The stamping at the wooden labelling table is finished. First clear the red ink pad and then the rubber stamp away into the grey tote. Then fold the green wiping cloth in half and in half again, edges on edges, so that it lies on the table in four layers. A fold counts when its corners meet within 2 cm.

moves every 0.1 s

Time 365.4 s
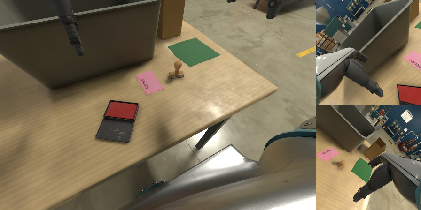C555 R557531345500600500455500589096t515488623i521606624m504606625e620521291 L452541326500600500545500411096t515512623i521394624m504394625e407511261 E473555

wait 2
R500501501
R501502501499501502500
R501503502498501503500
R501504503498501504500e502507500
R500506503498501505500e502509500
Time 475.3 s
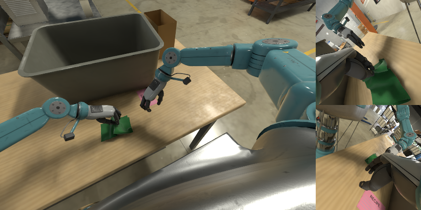C555 R496622333501600499420500440039t516520624i521573625m504573625e578557328 L453630317518598508410519460000t515461625i524448626m504449625e388568245 E473555

L498475499507500483500t504470486
L500477500507500484500
L500479500507500484500
L499481500507500485500e500512487
L499484500506500487500
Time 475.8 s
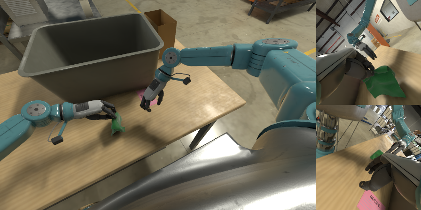C555 R496622333501600499420500440039t516520624i521573625m504573625e578557328 L454617317545587520421550464000t515460625i524448626m504449625e387575236 E473555

L500488500504500491500
L500492500503500494500
hold
hold
L500500500500500499500
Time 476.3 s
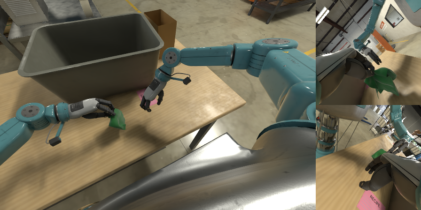C555 R496622333501600499420500440039t516520624i521573625m504573625e578557328 L454612317555579525427561468000t515460625i524448626m504449625e388578234 E473555

hold
hold
hold
hold
hold
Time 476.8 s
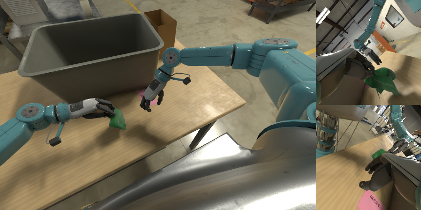C555 R496622333501600499420500440039t516520624i521573625m504573625e578557328 L454612317556579525428561468000t515460625i524448626m504449625e388578233 E473555

hold
hold
L495503498
L489506495
L483508492
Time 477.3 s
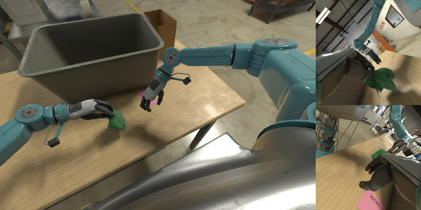C555 R496622333501600499420500440039t516520624i521573625m504573625e578557328 L452613316556579525428561468000t515460625i524448626m504449625e387578232 E473555

L480510490
L477513490
L475516489
L475517489e498501491
L476518489e498500493
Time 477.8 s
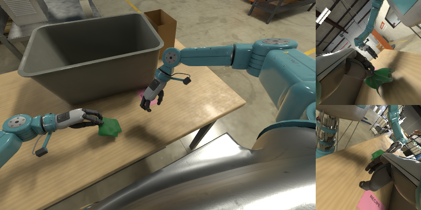C555 R496622333501600499420500440039t516520624i521573625m504573625e578557328 L440620311556579525428562468000t515460625i524448626m504449625e386580226 E473555

L476519489
L476520489
L476519489
L476518489
L476517489
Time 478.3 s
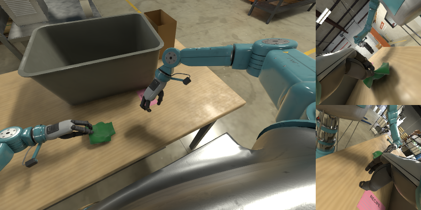C555 R496622333501600499420500440039t516520624i521573625m504573625e578557328 L427630305556579525428562468000t515460625i524448626m504449625e386582223 E473555

L476516490
L478513491
L482509492
L486505494
L490503496
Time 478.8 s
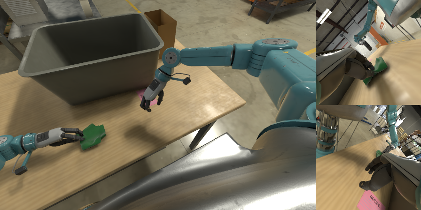C555 R496622333501600499420500440039t516520624i521573625m504573625e578557328 L417636301556579525428562468000t515460625i524448626m504449625e387583223 E473555

L495501498
hold
hold
hold
R491501499500503500500
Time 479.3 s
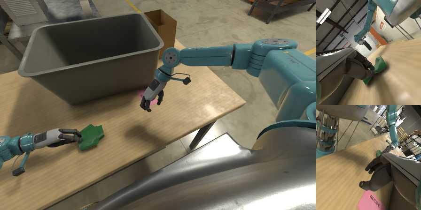C555 R496622333501600499420500440039t516520624i521573625m504573625e578557328 L415636300556579525428561468000t515460625i524448626m504449625e387583223 E473555

R480503498500506500500
R470504497500509500500
R463504496500511500500
R457505495501513500500
R452506495501514501500e466503505
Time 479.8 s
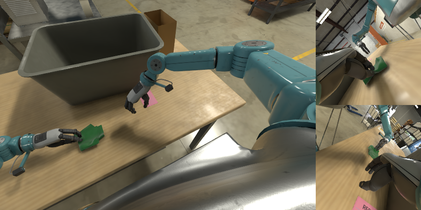C555 R477624331501600499410501457039t516520624i521573625m504573625e567560331 L415636300556579525428561468000t515460625i524448626m504449625e387583223 E473555

R450506495501515501500e462502504
R450505495500515501500e460502502
R450505495500515501500
R451506495501515500500
R456505495501513500500
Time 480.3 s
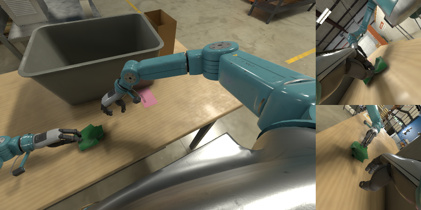C555 R451627328501600499402501482039t516520624i521573625m504573625e546561331 L415636300556579525428561468000t515460625i524448626m504449625e387583223 E473555

R463504496501511501500
R471504497501509501500
R478503498501507501500
R485502499500505500500
R491502499500503500500
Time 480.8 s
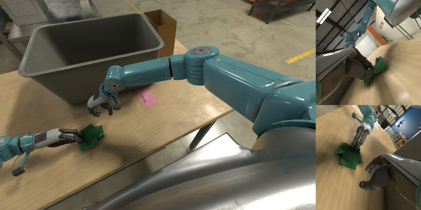C555 R439629327500600500400500495039t516520624i521573625m504573625e533563328 L415636300556579525428561468000t515460625i524448626m504449625e387583223 E473555

R496501500
hold
R500500500
hold
R500500500
L502495500
L504488501e493492496
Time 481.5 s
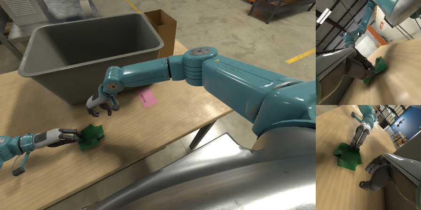C555 R438629327500600500400500496039t516520624i521573625m504573625e532563327 L415636300556579525428561468000t515460625i524448626m504449625e387583223 E473555

L506479502
L508471504
L510463504
L510458504500501500500
L510455504500502500500
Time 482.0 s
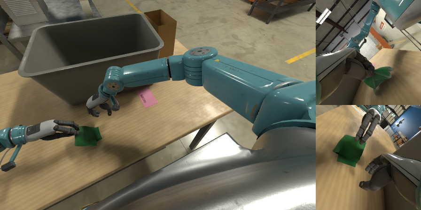C555 R438629327500600500400500496039t516520624i521573625m504573625e531563327 L420619302556579525427561468000t515460625i524448626m504449625e381576219 E473555

L510454504500502499500e489482499
L508454502500503499500e490481500
L507454501500504499500e492482502
L506453500500505499500e494483504
L506454500500505499500e495484505
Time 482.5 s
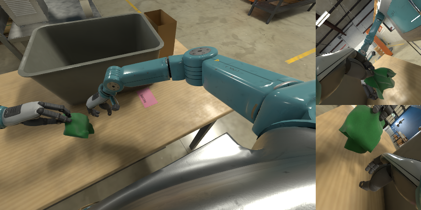C555 R438629327500600500400500496039t516520624i521573625m504573625e532563327 L424595303558579521426561472000t515460625i524448626m504449625e377566219 E473555

L505454500500505499500e496486507
L505454501500505499500e496485508
L505453501501505499500e497484510
L506453501501505499500e498483511
L506454500500505499500e499484513
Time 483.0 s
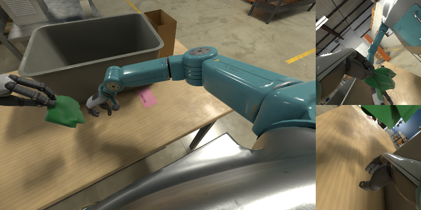C555 R438629327500600500400500496039t516520624i521573625m504573625e532563327 L426572303560578517425562479000t515460625i524448626m504449625e375558223 E473555

L505454500500505499500e499483512
L505454500500505499500
L505454500500505499500
L505459500500504499500
L504466501500503499500e504492515
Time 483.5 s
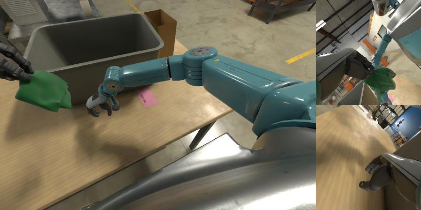C555 R438629327500600500400500496039t516520624i521573625m504573625e531563327 L430546302562577511424563486000t515460625i524448626m504449625e375549231 E473555

L503473501500503499500e504494512
L502480500e503494510
L502486500
L501491500500501500500
hold
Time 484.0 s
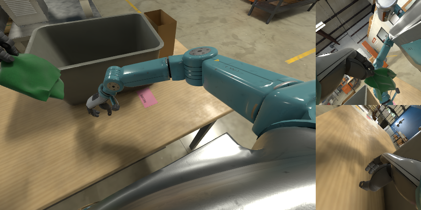C555 R438629327500600500400500496039t516520624i521573625m504573625e531563327 L431536302563577509424564488000t515460625i524448626m504449625e377546236 E473555

L500499500
hold
hold
hold
hold
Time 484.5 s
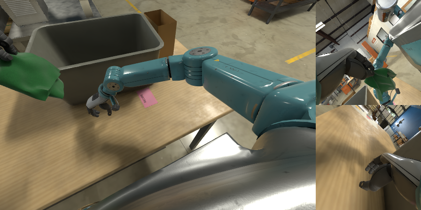C555 R438629327500600500400500496039t516520624i521573625m504573625e531563327 L431536302563577509424564488000t515460625i524448626m504449625e377546236 E473555

hold
hold
E502499
E517495
E546488
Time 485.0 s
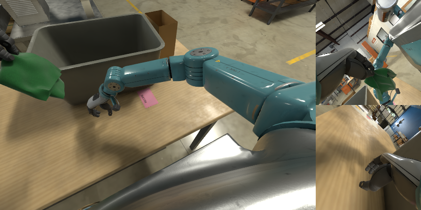C555 R438629327500600500400500496039t516520624i521573625m504573625e532563327 L431536303563577509424564489000t515460625i524448626m504449625e377546237 E473555

E580479
E609471
E626467
E627466
E611470
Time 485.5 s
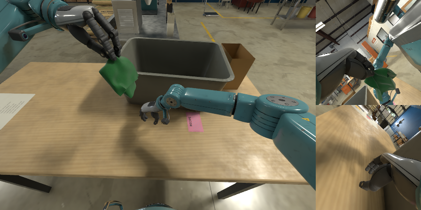C548 R491632343500600500410500544039t516520624i521573625m504573625e573566299 L473539325560577478427564526000t515460625i524448626m504449625e394549293 E502547

E581478
hold
hold
hold
hold
